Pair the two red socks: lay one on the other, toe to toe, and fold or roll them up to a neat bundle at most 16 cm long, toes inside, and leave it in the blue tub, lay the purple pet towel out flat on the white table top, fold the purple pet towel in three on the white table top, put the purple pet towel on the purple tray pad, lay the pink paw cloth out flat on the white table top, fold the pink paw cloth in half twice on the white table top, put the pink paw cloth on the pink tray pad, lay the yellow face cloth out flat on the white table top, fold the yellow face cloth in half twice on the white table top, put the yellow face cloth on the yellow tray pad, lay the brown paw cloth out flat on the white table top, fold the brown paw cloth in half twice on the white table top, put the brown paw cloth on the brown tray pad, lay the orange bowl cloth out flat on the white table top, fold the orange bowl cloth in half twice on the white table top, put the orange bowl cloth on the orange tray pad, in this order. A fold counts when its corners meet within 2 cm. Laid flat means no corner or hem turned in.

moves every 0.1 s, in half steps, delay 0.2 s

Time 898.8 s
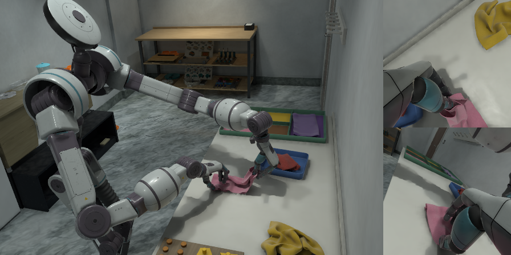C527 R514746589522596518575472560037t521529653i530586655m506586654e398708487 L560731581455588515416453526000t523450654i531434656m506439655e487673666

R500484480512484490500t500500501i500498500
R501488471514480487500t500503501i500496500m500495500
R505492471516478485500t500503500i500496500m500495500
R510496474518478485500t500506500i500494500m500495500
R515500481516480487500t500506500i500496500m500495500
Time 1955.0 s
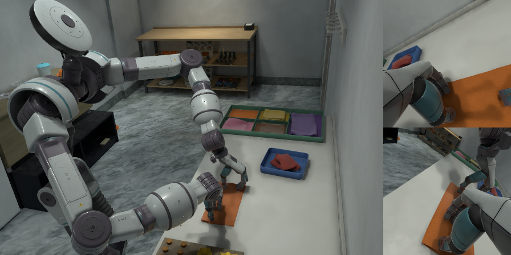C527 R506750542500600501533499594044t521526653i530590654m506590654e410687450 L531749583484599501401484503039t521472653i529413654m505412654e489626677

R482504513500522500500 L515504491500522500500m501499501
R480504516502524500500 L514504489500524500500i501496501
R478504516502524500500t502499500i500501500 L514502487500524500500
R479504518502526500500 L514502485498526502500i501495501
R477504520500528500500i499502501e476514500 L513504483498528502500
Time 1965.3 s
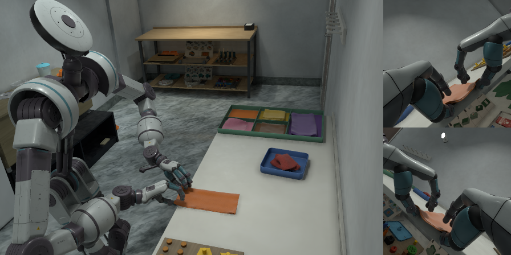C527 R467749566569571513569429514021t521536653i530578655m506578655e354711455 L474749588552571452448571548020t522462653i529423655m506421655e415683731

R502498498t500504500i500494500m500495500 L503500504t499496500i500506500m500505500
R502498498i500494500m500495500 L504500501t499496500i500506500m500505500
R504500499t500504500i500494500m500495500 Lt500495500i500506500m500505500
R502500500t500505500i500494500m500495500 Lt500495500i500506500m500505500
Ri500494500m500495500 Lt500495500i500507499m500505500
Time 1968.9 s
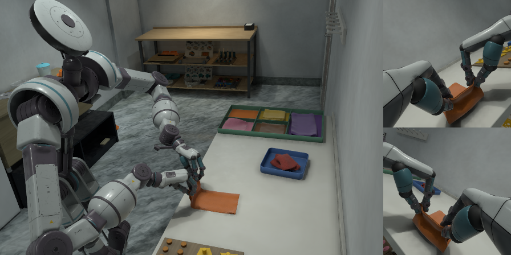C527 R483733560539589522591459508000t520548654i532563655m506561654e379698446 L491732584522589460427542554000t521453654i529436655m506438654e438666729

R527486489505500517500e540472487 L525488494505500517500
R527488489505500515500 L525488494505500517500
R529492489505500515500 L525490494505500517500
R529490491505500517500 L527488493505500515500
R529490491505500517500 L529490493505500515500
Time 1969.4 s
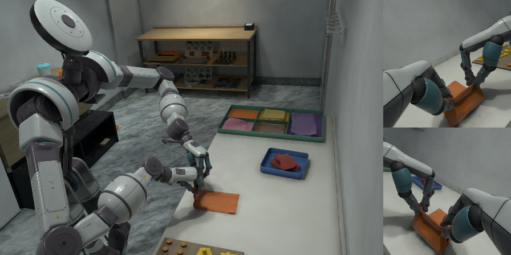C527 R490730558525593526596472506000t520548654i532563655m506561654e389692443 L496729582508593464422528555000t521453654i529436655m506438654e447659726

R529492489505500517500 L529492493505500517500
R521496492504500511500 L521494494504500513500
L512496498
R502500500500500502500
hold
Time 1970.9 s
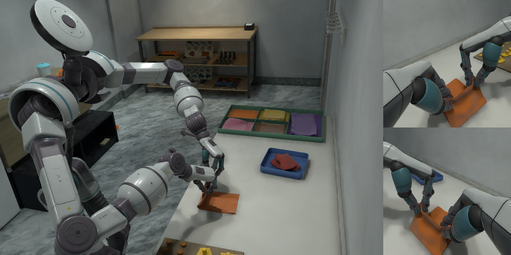C527 R502728554502594533600497505000t520548654i532563655m506561654e403684443 L508727578484594471418503557000t521453654i529436655m506438654e463647716

R529506491504500511500 L532504495504500511500
R529506491504500511500 L530508495504500511500e526482475
R529508491504500511500 L529508493504500511500
R529510489502500512500e523486506 L527510493504500511500
R527510489502500512500 L527510493504500511500
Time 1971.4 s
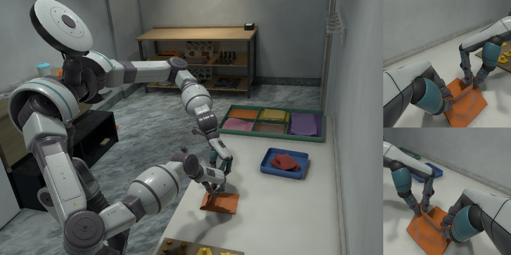C527 R508729553491593536600507505000t520548654i532563655m506561654e409682445 L515728577474593474418493557000t521453654i529436655m506438654e470643710

R527510491504500511500 L528510495504500510500
R527514491504500511500 L526514496504500510500
R527514489502500512500 L526514496504500510500
R527516489502500510500 L525514494502500512500
R525518492504500510500 L523516494502500512500
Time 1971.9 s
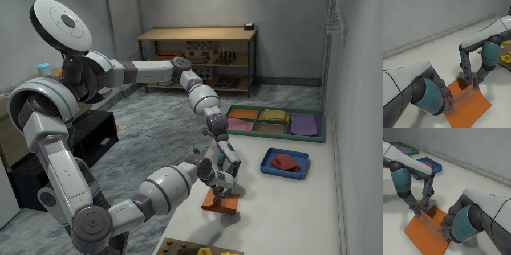C527 R515732551481590539598518506000t520548654i532564655m506561654e415680448 L521731575465591477419483556000t521453654i529436655m506438654e475642703

R523518492504502511500 L523518494504500511500e518502473
R523518492502502512500 L523518494504500510500
R521520492502500512500 L521520494504500511500
R519522493504500511500 L518522497504500511500
R515518493504500510500 L516520497504500510500
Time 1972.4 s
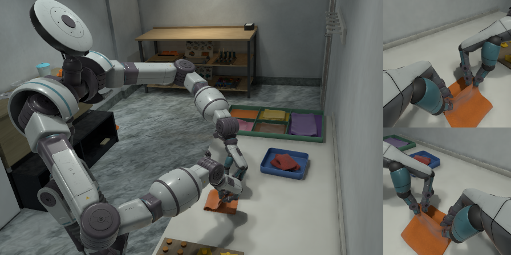C527 R520736549472587541596528506000t520548654i532564655m506561654e420680452 L526736573455587479422473556000t521453654i529436655m506438654e479644695

R511514496501500508500 L512514498503500508500
R508510497501500504500 L508510499
L504504499500500502500
R502502498
hold
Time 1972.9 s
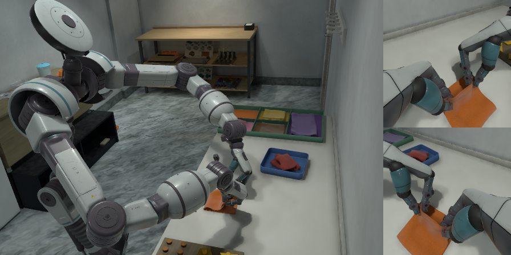C527 R523740549467584543594534507000t520548654i532564655m506561654e423681454 L529739572450584481424467555000t521453654i529436655m506438654e481646690

hold
R502504500500500502500 L500504500
R504506497 L502506500500500502500
R508508497500500502500 L504508501
R510508496500500502500 L506510501500500502500
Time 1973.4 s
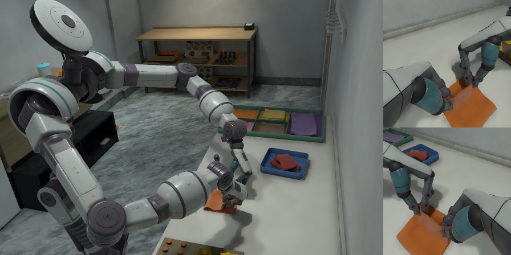C527 R523740548466584543594534507000t520548654i532564655m506561654e423681455 L529740572449584481424466555000t521453654i529436655m506438654e481647690

R510510496501500504500 L508512501501500504500
R510512496501500504500 L508512499501500504500
R508514497e507498505 L508512499
R508514497500500502500 L508514499500500502500
R507512495 L506512499
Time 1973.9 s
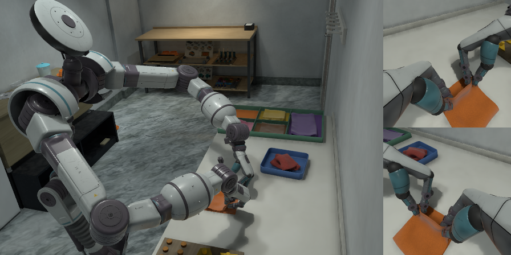C527 R525743548464582543593537507000t520548654i532564655m506561654e425682457 L531743572447583482425464555000t521453654i529436655m506438654e482649687

R506512497500500502500 L504512499500500502500e504500489
R504510497 L506510501
R504508497 L506506501
hold
hold
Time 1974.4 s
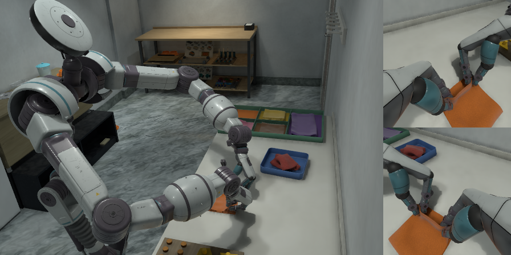C527 R527746547463582544592538507000t520548654i532564655m506561654e426682458 L532745572446582482425463555000t521453654i529436655m506438654e482650685

L500500502500500500500
hold
L500500500
R502502498
R504502497
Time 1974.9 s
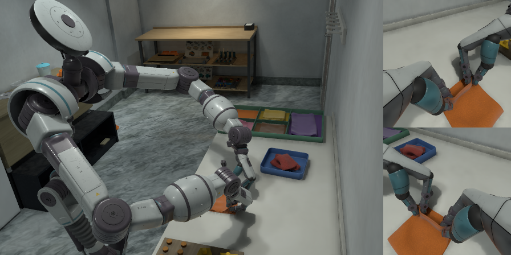C527 R527746547463582544592538507000t520548654i532564655m506561654e426682458 L532746572446582482425462555000t521453654i529436655m506438654e482650685

R504500497 L500500502
Ri497487495m501496498 Lt502481494i500513495
Rt502512496i498492497m500499499 Lt502486495i500508497m500500499
Rt501503498i499504500m500506500 Lt501496497i500498499m500494500
Rt501497499i499507499m500510500 Lt500503499i500490501m500490501
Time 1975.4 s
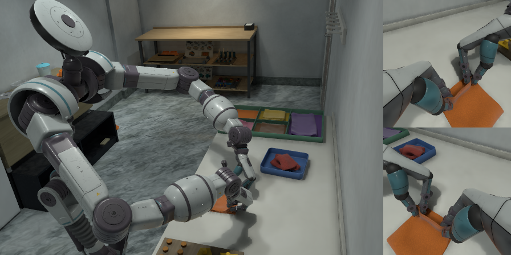C527 R527746547463582544592538507000t520548654i531564655m506561654e427682459 L532745572446582482425463555000t521453654i530435656m506438654e482650685

Rt501495500i499508499m500510500 Lt500504499i500493498m500490501
Rt501494500i499507498m500508500 Lt500505501i500495499
Rt501497501i500503500m500503501 Lt500503500i500499499m500498500
Lt500501500
Rt500498500i500502501m500502500 Lt500502500i500499500m500499500
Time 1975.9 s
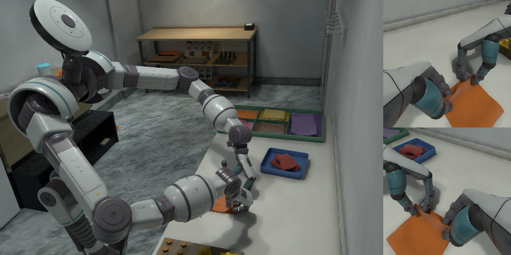C527 R527746547463582544592538507011t521543653i530574654m506573655e426682458 L532745572446582482425463555009t521457653i530427655m506427654e482650685

Rt500497500i500503500m500503500 Lt500504500i500497500m500497500
R500498500 L500498500
Rt500498500
Rm500501500 Li500499500m500498500
R500498500t500496500i500503500m500504500 L500498500t500503500i500496500m500496500
R502496500t500499500i500501500m500501500 L502496500t500502500i500498500m500498500
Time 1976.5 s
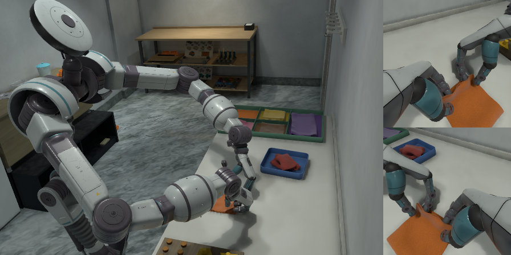C527 R527746547463582544592538507016t521540653i530576654m506576655e426682458 L532745572446582482425463555016t521460653i530424655m506424654e482650685

R504496499t500496500i500504500m500504500 L504496499t500505500i500496500m500496500
R504496499t500497500 L504496499
R506496499 L504496499
R508494497 L508496499
R510496496 L510496498
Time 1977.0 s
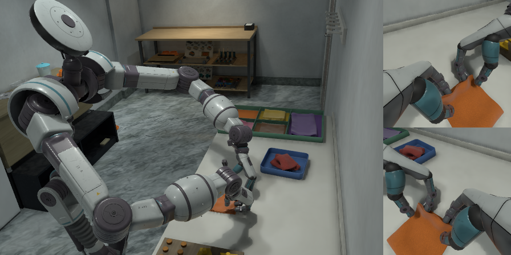C527 R528745547463582544592538507025t521535653i530581654m506581655e427682459 L533744572446582482425463555026t521465653i530419655m506419654e482650685

R509498494 L512498498
R513498494 L514498498
R515498493 L516498497
R517496493 L518496497
R517494493 L520494497
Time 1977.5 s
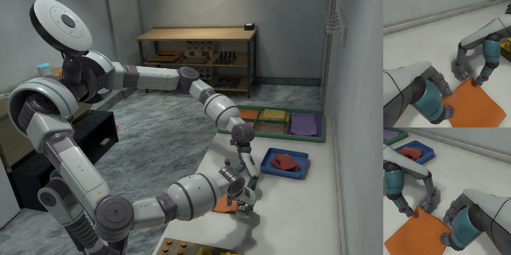C527 R531744545463582544592538507026t521535653i530581654m506581655e428681459 L536743571446582482425462555026t521466653i530419655m506419654e483650683

R519492493 L520492497
R519490493 L520488497
R519484491 L520482499
R514478487 L521478502
R509476484 L517474507
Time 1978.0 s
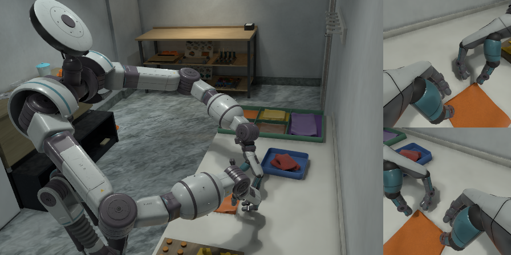C527 R536741543463582544592538507026t521535653i530581654m506581655e431679461 L542741570446582482425462555026t521466653i530419655m506419654e484650680

R505474483 L512472510e505480503
R504474487 L510474510
R500478490 L508480509
R499490494
L500496502
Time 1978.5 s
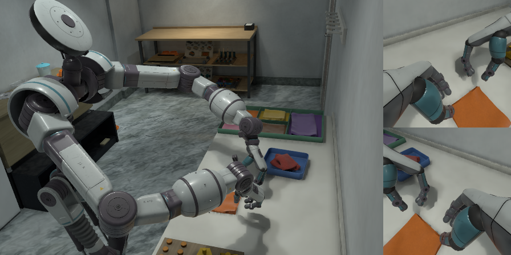C527 R537735540463582544592538507026t521535653i530581654m506581655e432677459 L545734573446582482425463555026t521466653i530419655m506419654e485646681

L500498500
hold
hold
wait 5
R493500505 L494500499
R485500509 L487500498
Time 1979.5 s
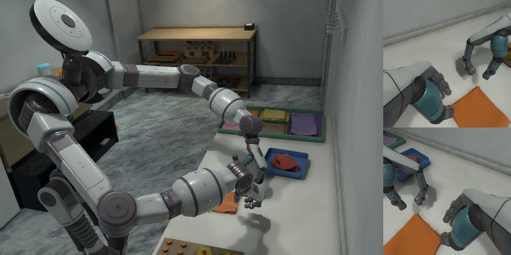C527 R537735539463582544592538507026t521535653i530581654m506581655e432676459 L545734573446582482425463555026t521466653i530419655m506419654e485646681

R478502512e490498488 L482502499
R474502513 L478502500
R470502515 L474506501
R470506515 L474508501
R474508513 L476510500
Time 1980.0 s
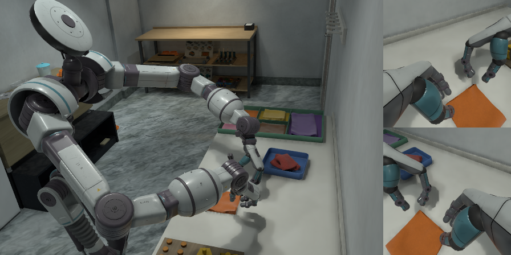C527 R533735542463582544592538507026t521535653i530581654m506581655e430676457 L541734573446582482425463555026t521466653i530419655m506419654e484646683

R475508510 L478510502
R477510508 L480512501
R479514508 L484516503
R485520507 L486520502
R487526506 L487526504
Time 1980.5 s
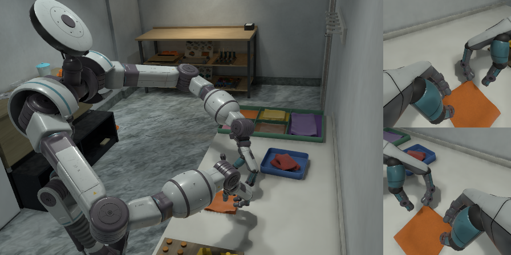C527 R526737545463582544592538507026t521535653i530581654m506581655e426678455 L535737573446582482425463555026t521466653i530419655m506419654e483646686

R492528503 L490528502e500506498
R496526501 L496528501
R500520500 L500522498
R500516500 L500518500
R500510500
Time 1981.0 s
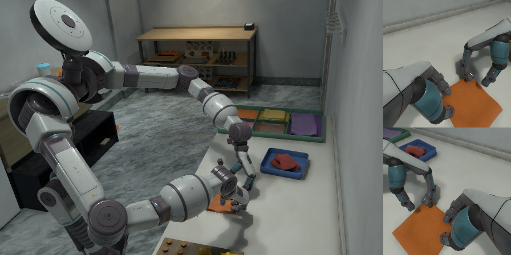C527 R523744546463582544592538507026t521535653i530581654m506581655e424682456 L533744573446582482425463555026t521466653i530419655m506419654e482649686

hold
L500500500
hold
hold
hold
R500498500 L500498500
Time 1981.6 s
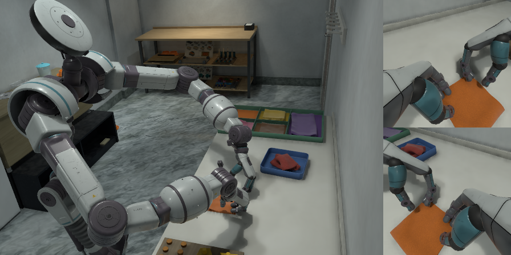C527 R523745546463582544592538507026t521535653i530581654m506581655e423682456 L533745573446582482425463555026t521466653i530419655m506419654e482650686

R500494500m500501500 L500494500
R500490500 L500490500
R500486500 L500486500
R500482500 L500482500
R500478500 L500478500
R500474500 L500474500
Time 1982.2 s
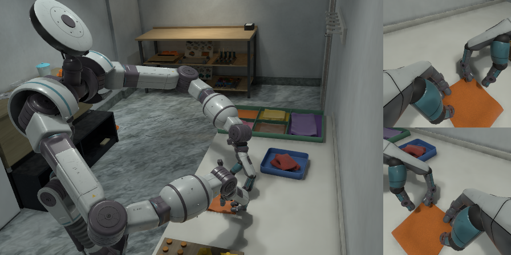C527 R523743546463582544592538507026t521535653i530581654m506582655e424681455 L533743573446582482425463555026t521466653i530419655m506419654e482649687

R500472500e505484491 L500472500
R500472500 L500472500
R500476500 L500476500
R500486500 L500486500
R500494500 L500494500
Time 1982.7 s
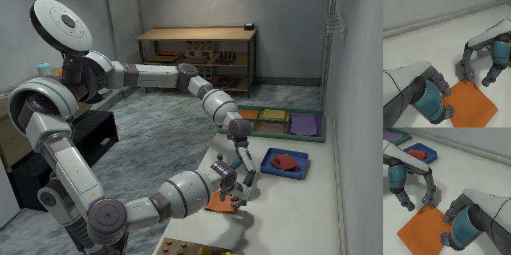C527 R523736546463582544592538507026t521535653i530581654m506582655e424678454 L533736573446582482425463555026t521466653i530419655m506419654e482646689

hold
hold
R501498504500494498500t500499500i500501500 L500496510499500496500i500499500m500499500
R499498506499488494500i500502500m500501500 L499492520498500490500t500501500i500498500m500498500e490484526
R498496511498480490500t500497500i500503500m500502500 L495488531495500483500
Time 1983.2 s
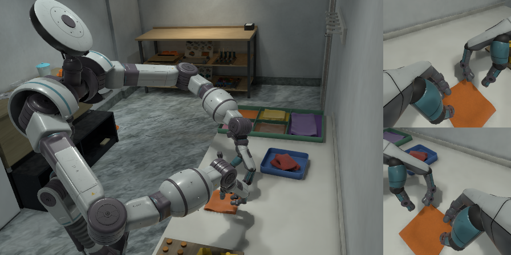C527 R523735546463582544592538508026t521535653i530581654m506582655e424678453 L533735573446582482425463555026t521466653i530419655m506419654e482645689

R496496513498474486500t500499500i500501500m500501500 L492486538494500479500t500502500i500498500m500498500
R495496515497470484500t500496500i500504500m500504500 L487488545494500477500t501502500i500498500m500498500
R495496517497470484500t501499500i500501500m500501500 L485486545492500475500
R495498517497468484500t501496500i500504500m500504500 L482488546491500473500t500503500i500498500m500498500
R495500517497468484500t500499500i500501500m500501500 L479490544491500473500t500502500
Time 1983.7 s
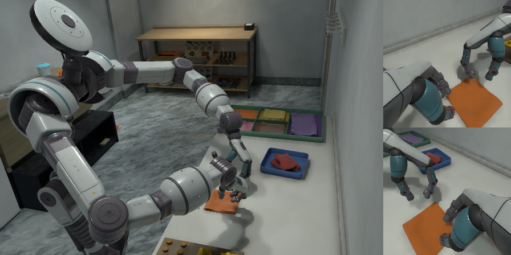C527 R523734549464588532592527529034t521531653i530585654m506585655e426678454 L531732584463590478420481556032t521468653i530416655m506416654e474641704

R495500515497468482500t500496500i500504500m500504500 L476494539491500473500t500503500i500497500m500497500
R495498515497468482500t500499500i500501500m500501500 L474496535491500473500m500498500
R493500516497470484500t500496500i500504500m500504500e509494503 L469500534491500473500t500503500i500497500m500497500e446510554
R495500515498470486500t500499500i500501500m500501500 L467502532491500473500m500499500
R494502513498472486500t500496500i500504500m500504500 L461504533491500471500t500503500i500498500m500498500
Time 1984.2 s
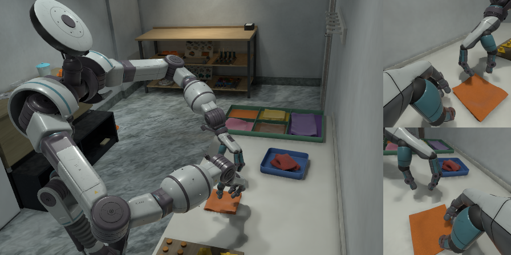C527 R521734553471593520583514555040t521528653i530588655m505588655e427677456 L526730594487595471418506557038t521471653i530413655m506412654e460642720

R495502515498472486500t500499500i500501500m500501500 L457506532491500471500
R495504515498472486500t500496500i500503500m500504500 L455508534491500471500t500502500i499498500m500498500e423538548
R495504515498472486500t500499500i500501500m501500500 L453510533491500471500m500498500e424532544
R494506513498474488500t500496500i500504500m500503500 L451512531491500473500t500502500i500498500m500498500e426530539
R494508513498476488500t500499500i500499500m500499500 L450514527492500475500t500501500i500499500m500499500e429530535
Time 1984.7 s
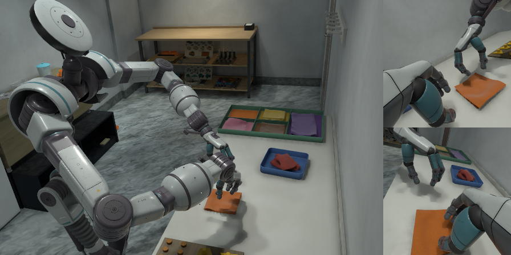C527 R520735556479597511567506574048t521525653i530592655m506592655e429677457 L516731602512592464423532555044t521474653i530410655m506410654e441651733

R496506513498478488500t500496500i500503500m500503500 L452512527492500475500t500502500i500498500m500498500e430528530
R496504513498478488500t500495500i500504500m500505500 L452514527492500477500e433526526
R496504511498478488500t500499500i500501500m500501500 L452516525494500477500t500502500i500498500m500498500e439522523
R495506509498478490500t500497500i500503500m500503500 L451516523494498477500t500502500e445518520
R495508509498478490500t501497500i500503500m500503500 L449516519492498477500m500499500
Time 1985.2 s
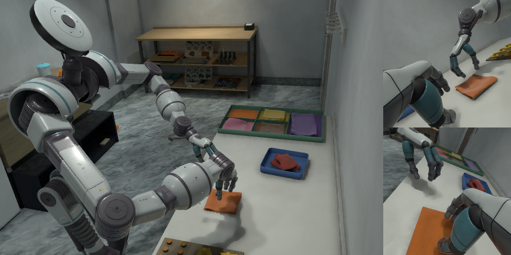C527 R519737559489599505550501586056t521520653i530596655m506596655e430678458 L504734609532585458433551553048t521476653i530407655m506407654e424657741

R496508511498478488500i500503500m500503500 L447518519492500477500t500502500i500498500m500498500
R494510511496478489500t500496500i500503500m500503500 L441522520492500477500
R494508511496480490500t500498500 L444522518492500479500t501502500
R497508509499482492500t500498500i500503500m500502500 L453518512495500483500
R499506506499488494500 L471514507496500489500
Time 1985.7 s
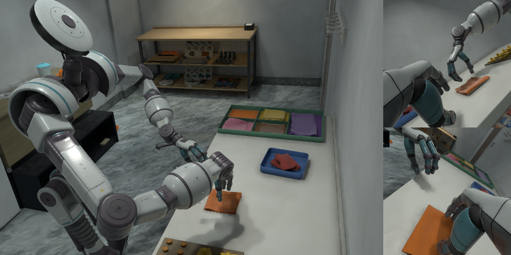C527 R518739562498600502532499595063t521516653i530599655m506600655e431679460 L490737614548574453445567549053t521478653i530405655m506405655e411660745

hold
Rt500499500
hold
hold
hold
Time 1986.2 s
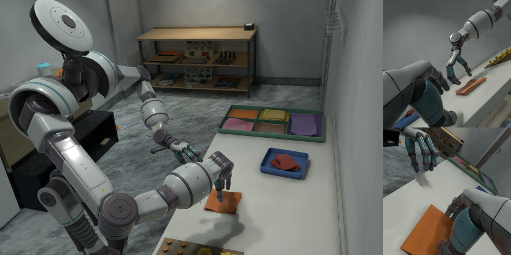C527 R518740562500600501527499596066t521515653i530601655m506601655e431680461 L486739614552571452448571548054t522479653i530405655m506405655e409661745

R500510500
R500520500
R500530500
R500530500
R498530500
R500526498
R500518498
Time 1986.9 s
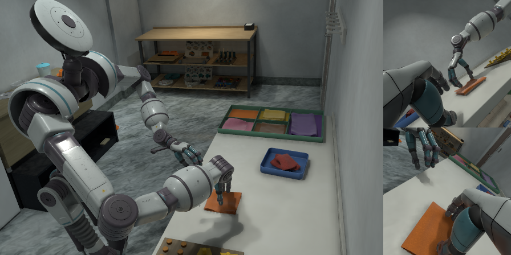C527 R518746563500600501527499596066t521515653i530601655m506601655e430683462 L486739614552571452448571548054t522479653i530405655m506405655e409661745

R500512500e500498500
R500508500
R500506500
hold
hold
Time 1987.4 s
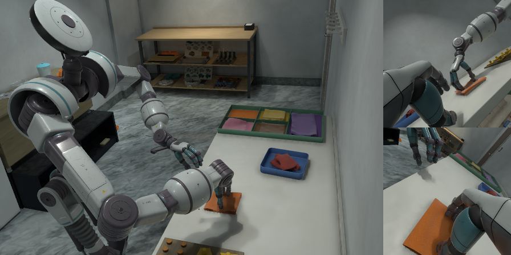C527 R518749562500600501527499596066t521515653i530601655m506601655e430683463 L486739614552571452448571548054t522479653i530405655m506405655e409661745

R500506498
hold
Rm500501499
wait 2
R498506500
R496506501 L500500500
R494506501t501501500
R490506502502502500500
R487506504502508500500
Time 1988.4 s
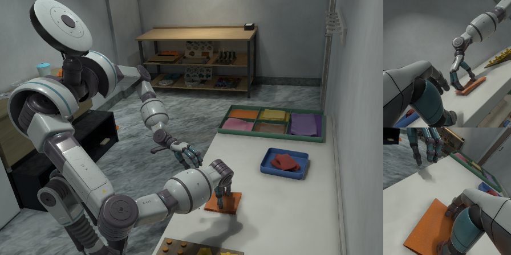C527 R518749563500600500527499596067t520514653i530601655m506601654e430683463 L486739614552571452448571548054t522479653i530405655m506405655e409661745

R483506505502514500500
R481506505502516502500
R477506508502518500500t503501500
R475506508502520500500
R475506508502522500500t503500500
